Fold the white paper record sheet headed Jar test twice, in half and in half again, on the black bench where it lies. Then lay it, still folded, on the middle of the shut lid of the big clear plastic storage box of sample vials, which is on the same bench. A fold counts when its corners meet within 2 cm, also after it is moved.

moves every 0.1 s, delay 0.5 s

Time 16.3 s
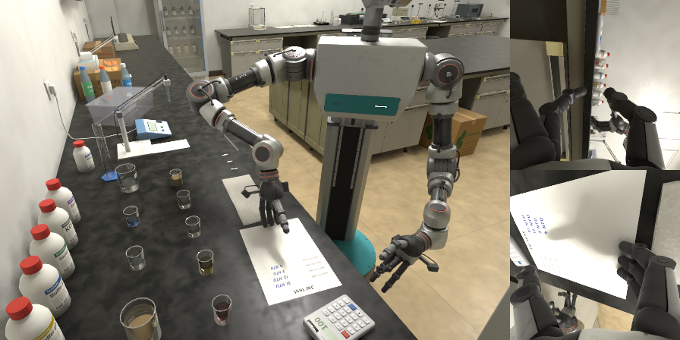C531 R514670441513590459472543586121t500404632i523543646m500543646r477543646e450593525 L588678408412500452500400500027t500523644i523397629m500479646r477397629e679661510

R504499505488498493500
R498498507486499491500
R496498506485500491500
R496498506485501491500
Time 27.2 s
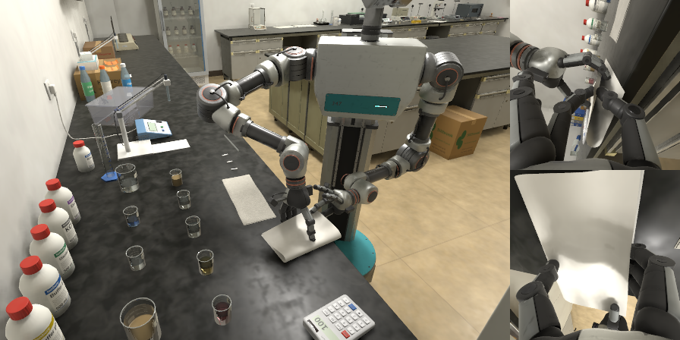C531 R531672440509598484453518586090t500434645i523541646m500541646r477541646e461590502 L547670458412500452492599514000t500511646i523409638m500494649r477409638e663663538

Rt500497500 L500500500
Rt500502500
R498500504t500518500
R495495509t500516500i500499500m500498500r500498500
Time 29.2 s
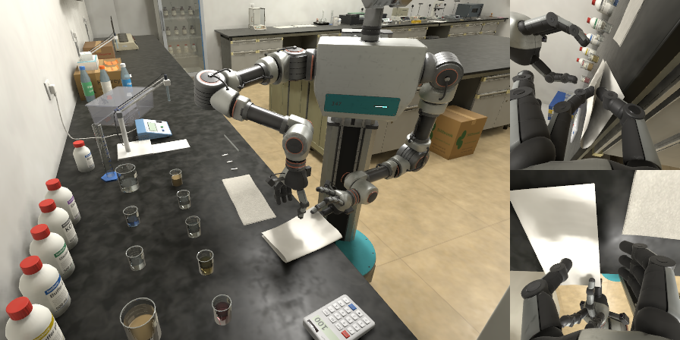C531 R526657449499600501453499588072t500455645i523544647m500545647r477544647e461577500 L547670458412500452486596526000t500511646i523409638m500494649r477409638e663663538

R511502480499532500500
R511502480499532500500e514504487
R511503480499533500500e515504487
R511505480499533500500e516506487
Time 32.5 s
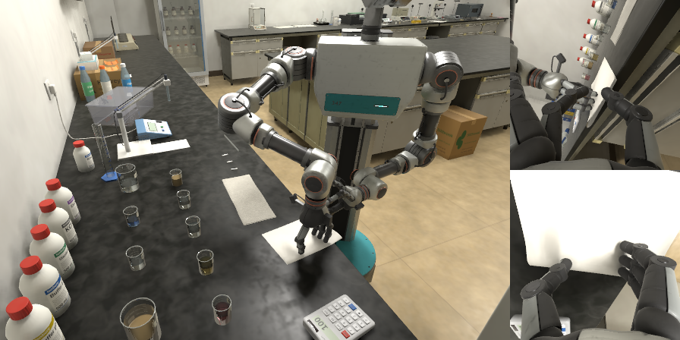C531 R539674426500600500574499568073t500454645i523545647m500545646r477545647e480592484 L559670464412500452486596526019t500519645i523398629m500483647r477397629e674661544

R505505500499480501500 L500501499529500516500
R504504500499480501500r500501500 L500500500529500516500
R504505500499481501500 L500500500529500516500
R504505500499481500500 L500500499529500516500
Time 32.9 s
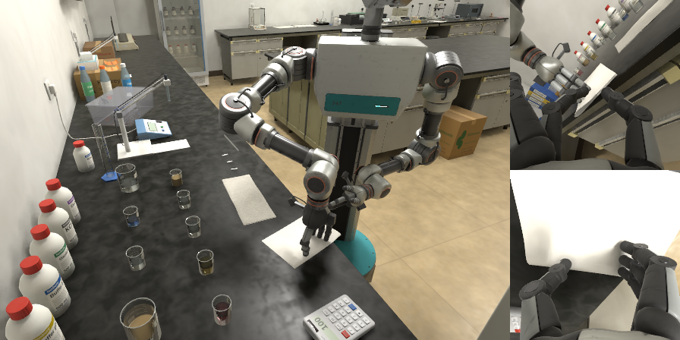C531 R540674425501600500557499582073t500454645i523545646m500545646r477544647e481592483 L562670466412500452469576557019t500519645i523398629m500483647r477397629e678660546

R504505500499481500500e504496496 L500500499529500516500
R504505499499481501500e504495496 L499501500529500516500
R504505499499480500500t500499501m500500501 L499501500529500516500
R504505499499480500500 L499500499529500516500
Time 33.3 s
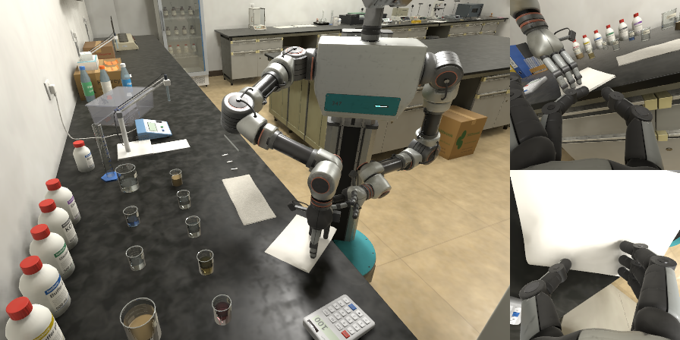C531 R543674425500600501531499595073t500454645i523545647m500545646r477544646e483591481 L562670466412500452455534583019t500519645i523398629m500483647r477397629e678659547

R504505499499481500500 L499500499529500516500
R504505500499481500500 L500500499529500516500
R505505500499481500500i500499500 L500500499529500516500
R505505499499481500500 L500500499529500515500
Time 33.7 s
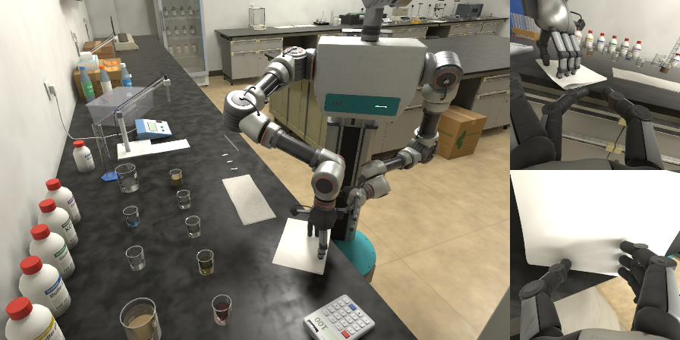C531 R545674425500600501503499600073t500454645i523545646m500545646r477544646e485589479 L562670466412500452453482587019t500519645i523398629m500483647r477397629e677659549

R504505499500480500500 L500501499529500515500
R504505499500480500500 L500501500529500516500
R504505499499482499500 L500500499529500516500
R503505500500489499500 L500500499529500516500
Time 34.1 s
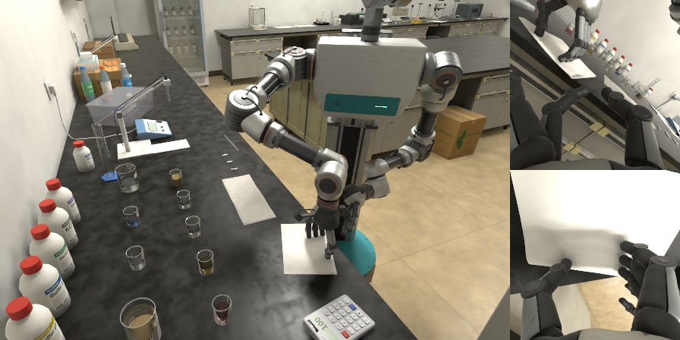C531 R547674424500600500474500597073t500454645i523545647m500545647r477545646e486588478 L562670466412500452464436568019t500519645i523398629m500483647r477397629e674659552

R501505500500496500500t500498499 L499501499526500515500
L499501499516500509500
hold
Rm500499500
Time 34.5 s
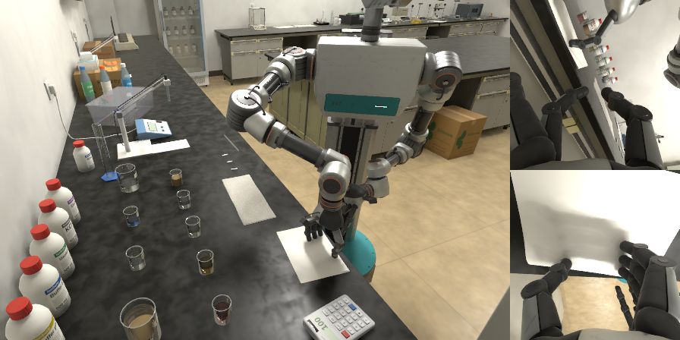C531 R549674424500600500445500584073t500454645i523545647m500545647r477545646e488587477 L562670466412500452486404525019t500519645i523398629m500483647r477397629e666657559

hold
R500502500 L501501497500500500500t500502500m500497500
R500488500 L509503481t500505500m500495500
R501475496i500499500 L517506465500499500500m500495500
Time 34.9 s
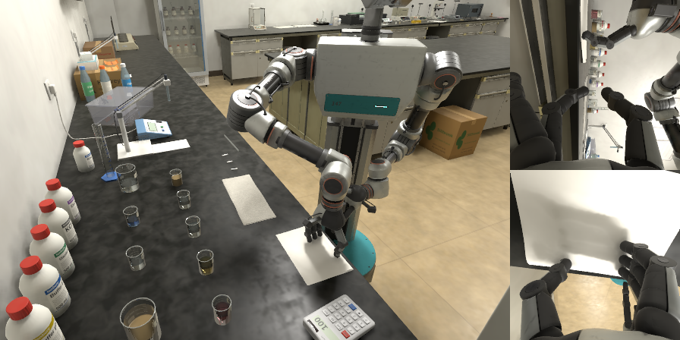C531 R550674424499600501443499582073t500454645i523545647m500545647r477545646e489587476 L562670466412500452500400500019t500519645i523398629m500483647r477397629e662656562

R511478478499502500500t500500501 L520507459
R520491464500504500500e534496482 L521507458500499500500
R515510473t500501500i500501500e528505488 L522507457
R505524490t500501500m500501500e513513497 L521508457500498499500
R499524500e504513501 L519508458
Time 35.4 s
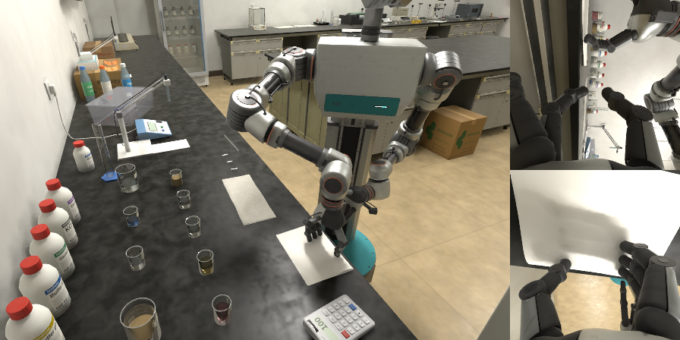C531 R549672424500600500443499582074t500453644i523545647m500544647r477545646e488586477 L563671462412500452500400500022t500520645i523398629m500481647r477397629e663657560

R499516501 L519507459500499500500
R500509500 L521507458500499500500
R500504500i500499500 L520507460501498500500
R499490501r500499500 L512505475
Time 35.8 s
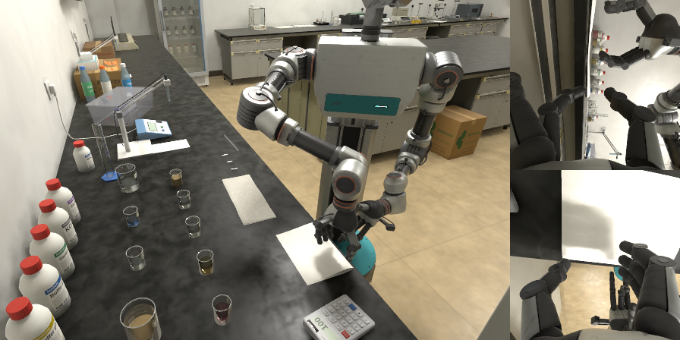C531 R555670413500600501445499584073t500453645i523544647m500544647r477545646e498586471 L573674441413499451501400500029t500524645i523398629m500478647r477397629e669662540

R497475504 L503502492
R492476521
R487488540
R483497547e461493521
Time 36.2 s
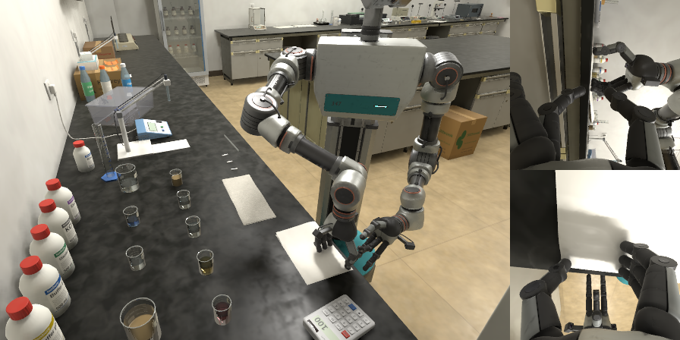C531 R555674413499600500446499584074t500454645i523545646m500545646r477545646e500588471 L581676425414499450501400501029t500524645i523398629m500478647r477397629e672663528

R484501545e467496520
R490513528e483504512
R497524509
R500524501
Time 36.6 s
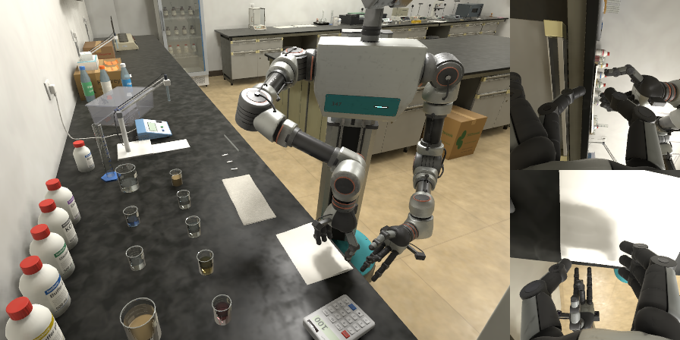C531 R554667417500600500446500584074t500454645i523544646m500545647r477545646e494584473 L584678418414500449501400500029t500524645i523398629m500478647r477397629e672663524

R500517500
R500509500
R499504500m500499500
R499488500i500500501
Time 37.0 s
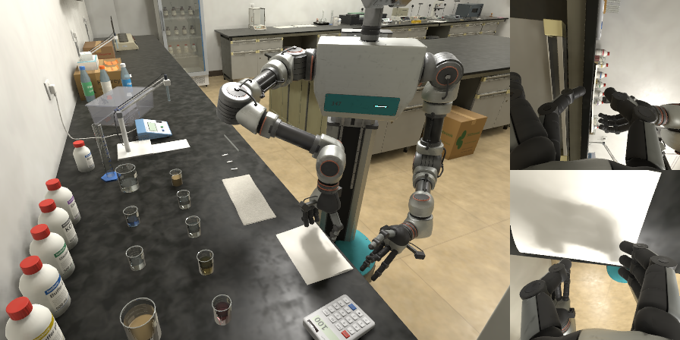C531 R548668434500600499445500584074t500454645i523544646m500545647r477545646e481583481 L584678418414500449500400500029t500524645i523398629m500478647r477397629e672663524

R499473500498501499500r500500501
R495475501493502496500
R490487503487503493500
R487495503485504492500
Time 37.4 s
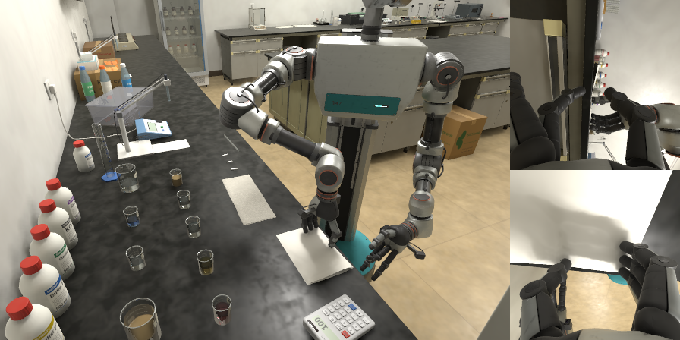C531 R548674434499600500446499584074t500453645i523544646m500545646r477545646e482586480 L584677419414500448500400500029t500524645i523398629m500478647r477397629e672663524

R487497503484504492500
R489496502484504492500
R489496503484505492500
R489496503484505492500
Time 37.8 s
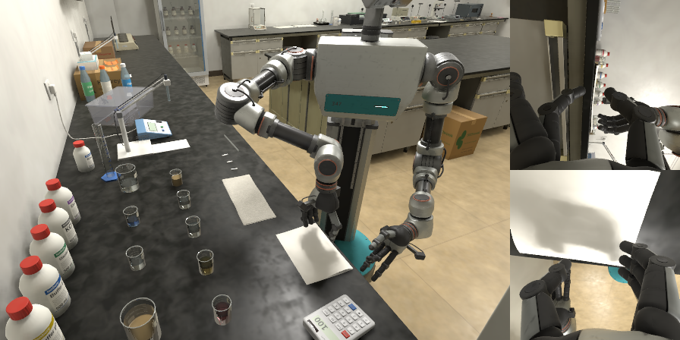C531 R546666434503600493447508585074t500453645i523545647m500545646r477545647e474583486 L584678418414500449500400500029t500524645i523398629m500478647r477397629e672663524

R488497503484504492500
R488497502484504492500
R488497502484504492500
R488496502484504492500
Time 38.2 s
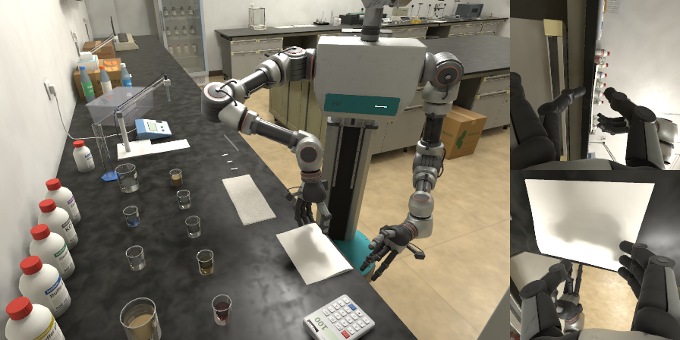C531 R542664435512595471454531583074t500454645i523545647m500545646r477545647e465587496 L584678418414500449500400500029t500524645i523398629m500478647r477397629e672663524

R489497502483504492500
R489497502483504492500
R489498502485504492500
R493499501491502495500
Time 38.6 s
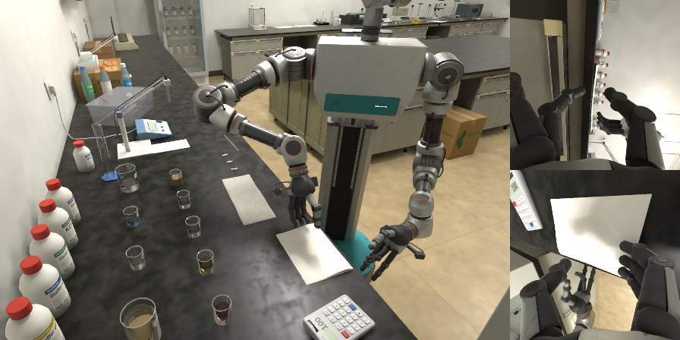C531 R537662436520583449465555576074t500454645i523545647m500545646r477545647e456594512 L584678418414500449500400500029t500524645i523398629m500478647r477397629e672663524

hold
hold
hold
Rt500490500
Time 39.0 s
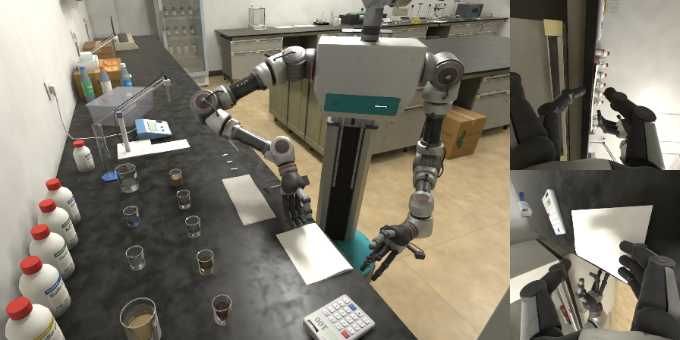C531 R531660436525563427478577559074t500454645i523545647m500545646r477545647e452604531 L584678418414500449500400500029t500524645i523398629m500478647r477397629e672663524

R499500500t500496503
Rt500490501
Rt500484498
Rt500479496
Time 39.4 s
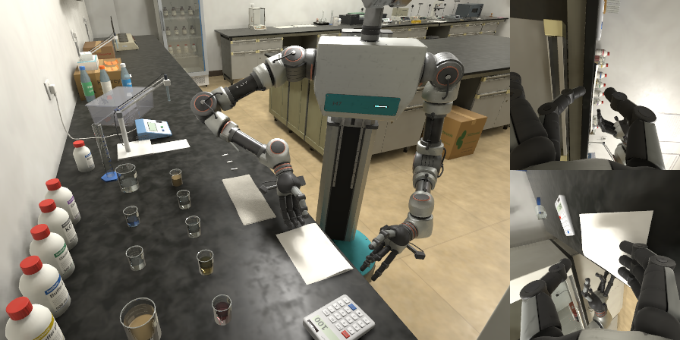C531 R530659437526559423481581555074t500454645i523545647m500545646r477545647e451605533 L584678418414500449500400500029t500524645i523398629m500478647r477397629e672663524

Rt500481496
R500500500499500500500t500485496
Rt500488496
Rt500489496
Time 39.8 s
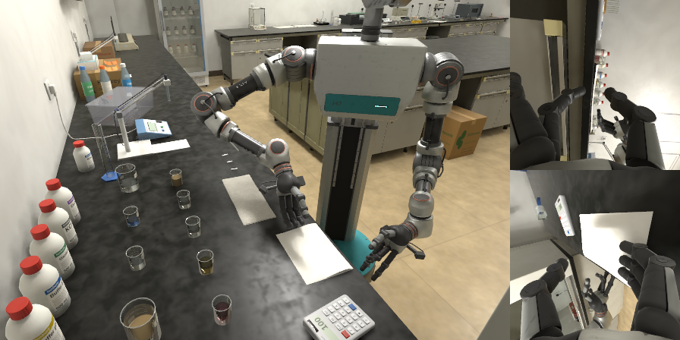C531 R530659437526559423481581555080t500447646i523545647m500545646r477545647e451605533 L584678418414500448500400500029t500524645i523398629m500478647r477397629e672663524

Rt500490497
Rt500492497
Rt500492497
R500502500t500492495
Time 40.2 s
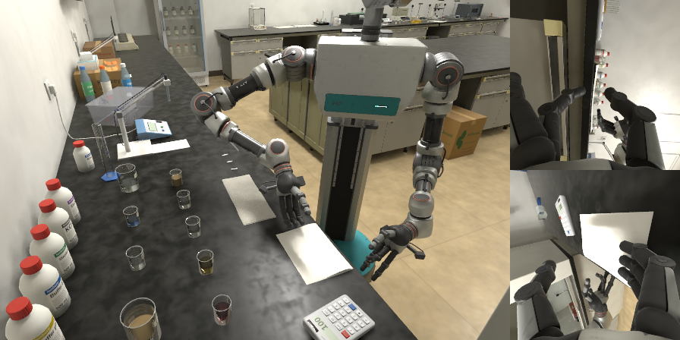C531 R530659436526558423481581555100t500427643i523545647m500545646r477545647e451605533 L584678418414500448500400500029t500524645i523398629m500478647r477397629e672663524

R500511500t500492495
R499519501500499500500t500492495
R499518501
R499513500
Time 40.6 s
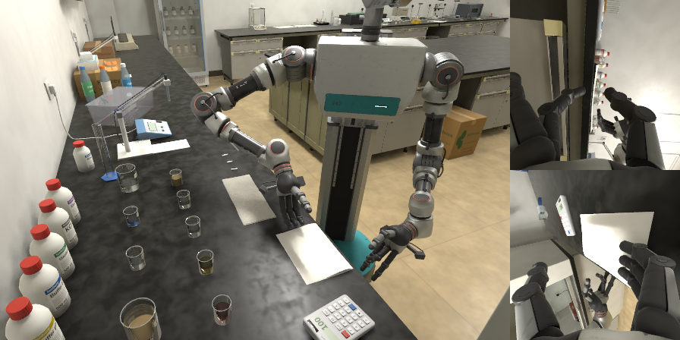C531 R530659436526558423481582555112t500416639i523545647m500545646r477545647e451605533 L584678418414500448500400500029t500524645i523398629m500478647r477397629e672663524

R500506500t500499499
R500503500501499500500
R503503499500496500500t500501500
R506502499500494500500
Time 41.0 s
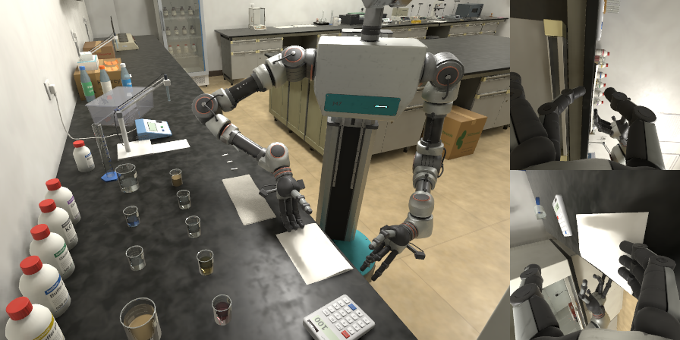C531 R530664437527558423481582555120t500407634i523545647m500545646r477545647e452607534 L584678418414500448500400500029t500524645i523398629m500478647r477397629e672663524

R509502499500492500500
R510502498500490499500i500503500r500503500
R510502498500490499500
R508502498500492500500t500499500
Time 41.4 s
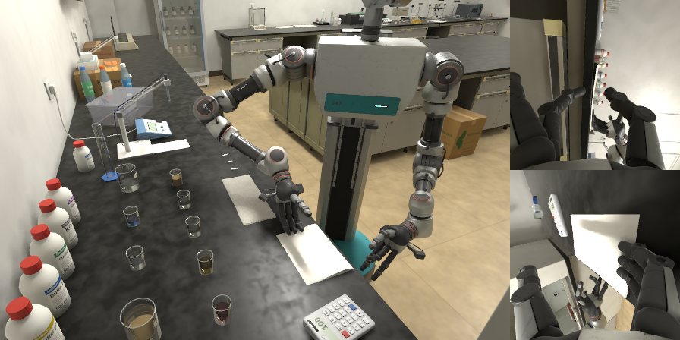C531 R530667437527558423480581555121t500404632i523542647m500543646r477542647e453609534 L584678418414500448500400500029t500524645i523398629m500478647r477397629e672663524

R505502499
hold
hold
hold
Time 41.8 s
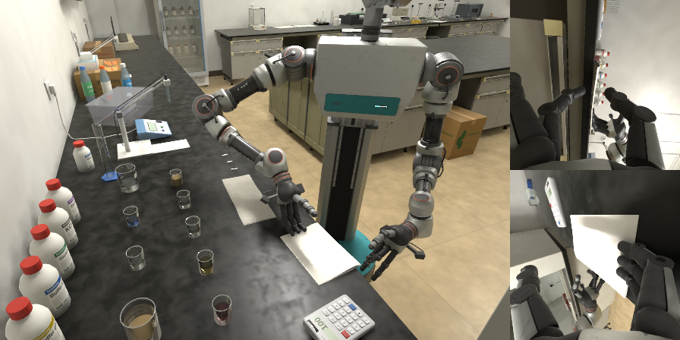C531 R533667437536558427474581552120t500405632i523542647m500542646r477542647e452607532 L584678418414500448500400500029t500524645i523398629m500478647r477397629e672663524

hold
hold
R500503500
hold
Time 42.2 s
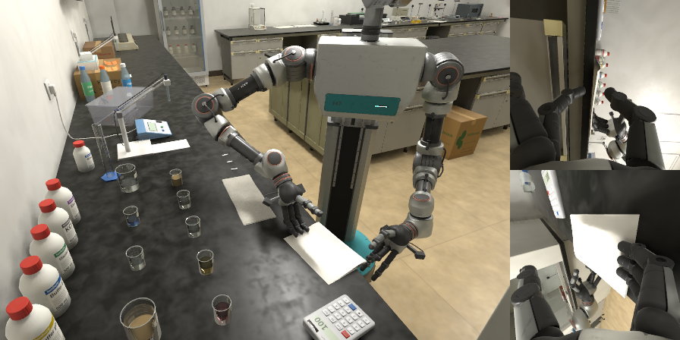C531 R536667436541558430470581550121t500404632i523542647m500542646r477542647e452606530 L584678418414500448500400500029t500524645i523398629m500478647r477397629e672663524

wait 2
R501504500 L485500488
L471500478
Ri500503500 L472500479
L480500486500500499500
L490500493
L497501498
hold
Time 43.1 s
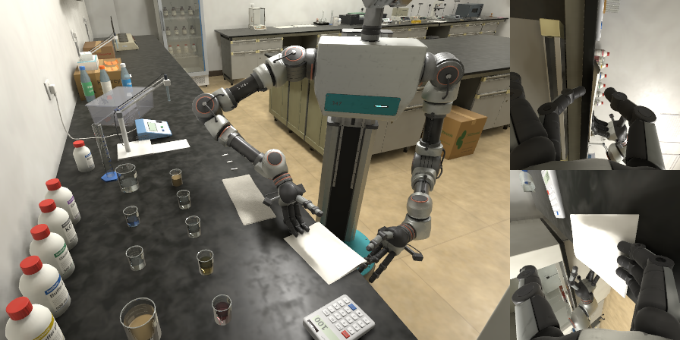C531 R536667436541558430470581550120t500404632i523541647m500542646r477541647e453606530 L579677415414499449501400500029t500524645i523398629m500478647r477397629e670663522

hold
Lt500496500m500503500
Lt500494500m500505500
Lm500505500
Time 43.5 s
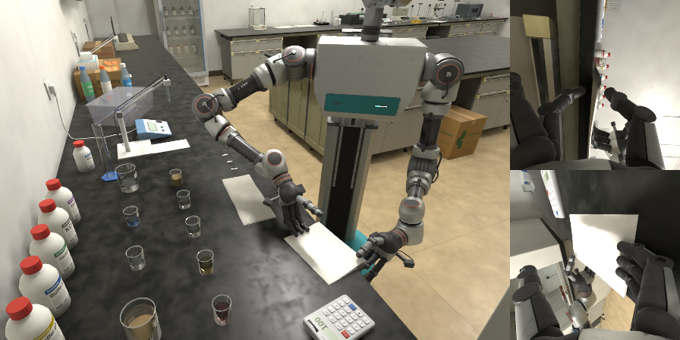C531 R536667436541558430470581550120t500404632i523541647m500541646r477540647e453606530 L572677410414500449500400500029t500524645i523398629m500478647r477397629e663663514

Lt500494500m500505500
Lt500494500m500505500
Lt500494500m500505500
Lt500494500m500505500
Lt500494500m500505500
Lt500494500m500505500
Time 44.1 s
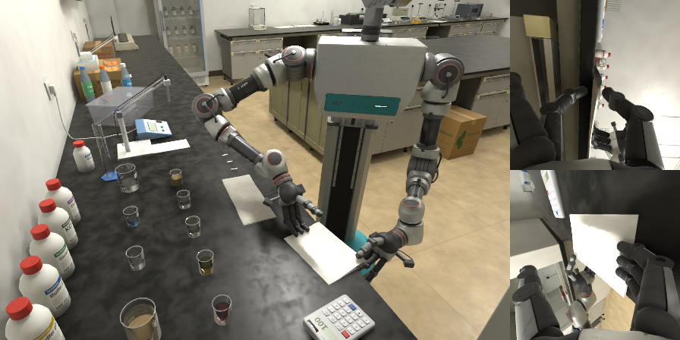C531 R536667436541558430470581550120t500404632i523541647m500541646r477540647e453606530 L572677410414500449500400500021t500520645i523398629m500481647r477397629e663663515

Lt500494500m500505500
Lt500494500m500505500
Lt500494500m500505500
Lt500494499m500507499
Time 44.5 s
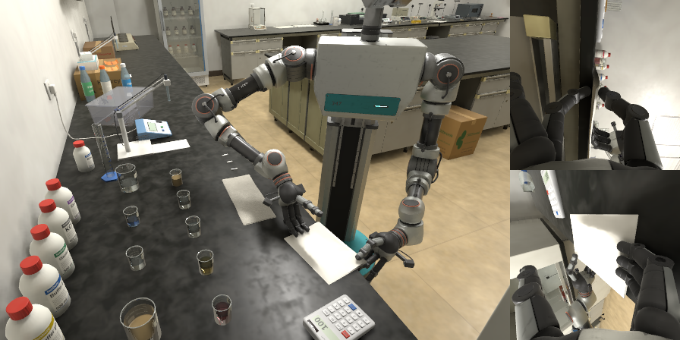C531 R536667436541558430470581550120t500404632i523541647m500541646r477540647e453606530 L572677410414500449500400500009t500513645i523398629m500487647r477397629e663663515

Lt500497499m500503499
Lt500493497i500502502m500509496r500502502
Li500504504m500510496r500506505
Li500506505
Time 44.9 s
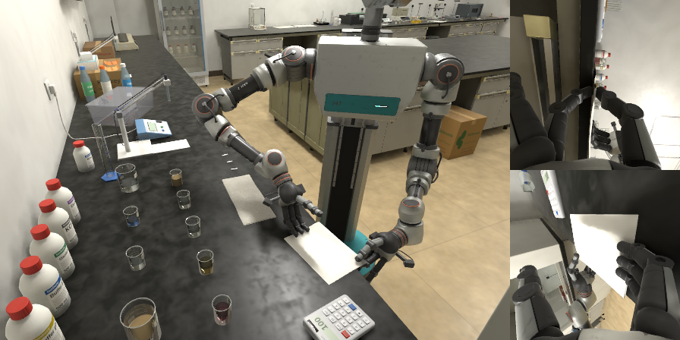C531 R536667436541558430470581550120t500404632i523541647m500541646r477540647e453606530 L572677410414500449500400500000t500508646i523398629m500491647r477397629e663663515

Li500506505r500505504
Lr500505504
Li500504503r500505504
hold
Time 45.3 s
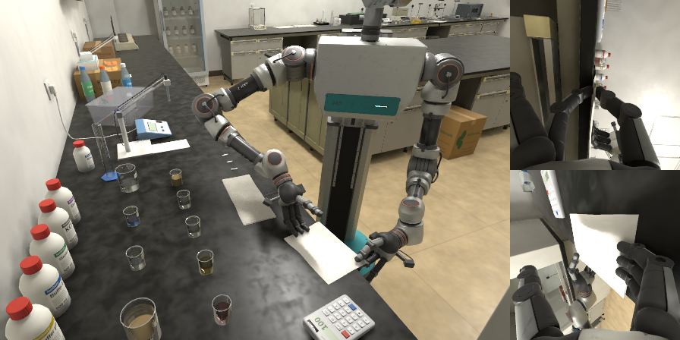C531 R536667436541558430470581550120t500404632i523541647m500541646r477540647e453606530 L572677410414500449500400500000t500507647i523398630m500491648r477398630e663663515

L499499500498500499500r500502501
L499495500489500494500i500502501
L499491501480500488500
L499488501476500485500i500502501r500501501
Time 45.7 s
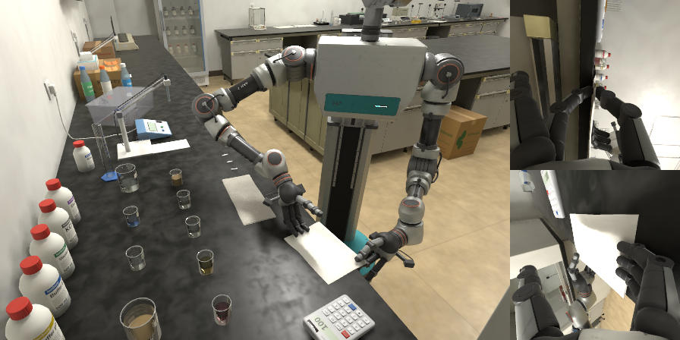C531 R536667436541558430470581550120t500404632i523541647m500541646r477540647e453606530 L572677410414500449500400500000t500507647i523405635m500491648r477405635e663663515

L498487502475500484500
R500504499 L498486503475500485500
L497486504476500485500t500493497r500501500
L496486504476500485500r500500499
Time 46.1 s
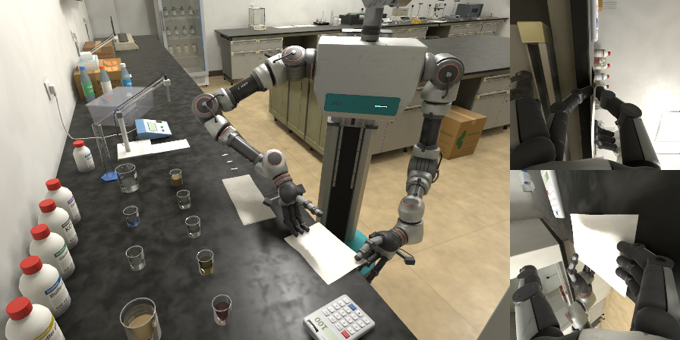C531 R536667436541558430470581550120t500404632i523541647m500541646r477540647e453606530 L572676410414500449493401512000t500507647i523408637m500491648r477408637e663663514

L496487505475500485500r500500499
L496487506475500485500
L496488506476501485500
L495489506475500485500r500500501
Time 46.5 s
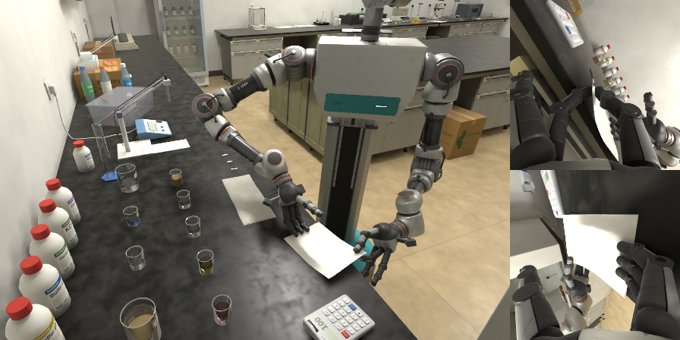C531 R536667436541558430470581550120t500404632i523541647m500541646r477540647e453606530 L571670412414500449472417547000t500507647i523409638m500491648r477409638e666663514

L495490507475500486500
L495493508476500486500
L494495509476500485500
L493496510475500485500
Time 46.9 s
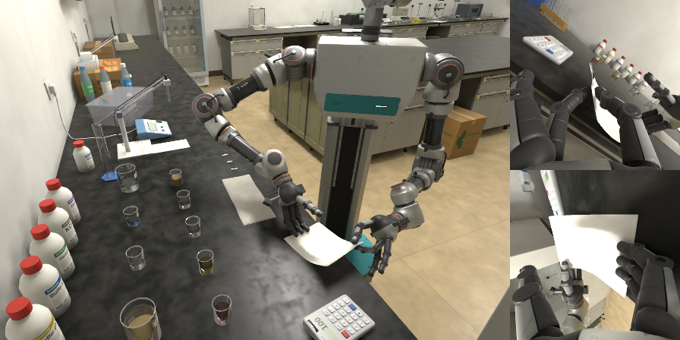C531 R536667436541558430470581550120t500404632i523541647m500541646r477540647e453606530 L569664415414500449456449574000t500507646i523409638m500491648r477409638e668663515

L493498510475500485500r500499499
L493500510476500485500
L493502510476500485500r500500499
L493503511475500485500r500501500
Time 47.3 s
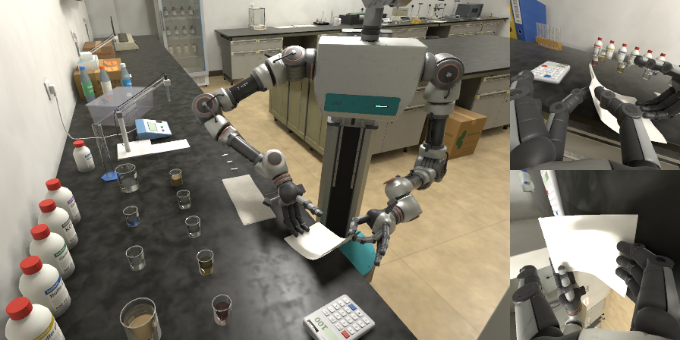C531 R536667436541558430470581550119t500404632i523541647m500541646r477540647e453606530 L567660418414500449449491586000t500507646i523409638m500491648r477409638e671663515

L493503511475500485500
L492504511476501485500
L492505511476501485500
L492506512475500485500
